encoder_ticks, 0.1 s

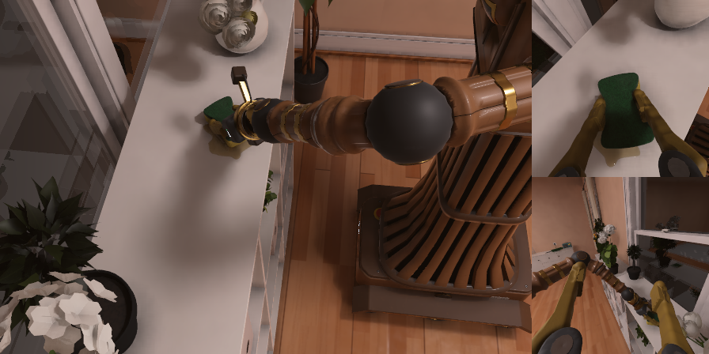R joints 128 48 79 134 30 16 112, 384 20 747, 41 91 -7, 84 -41 -36, 100. L joints 103 31 39 88 25 1 82, 608 144 323, 52 -50 -69, -69 -72 0, 40. Torso joints 481. Camera 416 760 1141, 10 -51 -85, -99 -13 -4
3506,2599,2943,3573,2387,2233,3320,100,3219,2399,2488,3050,2338,2062,2982,40,481

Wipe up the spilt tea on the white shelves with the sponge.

3508,2597,2942,3570,2389,2230,3320,100,3216,2381,2446,2946,2317,1966,3020,37,480
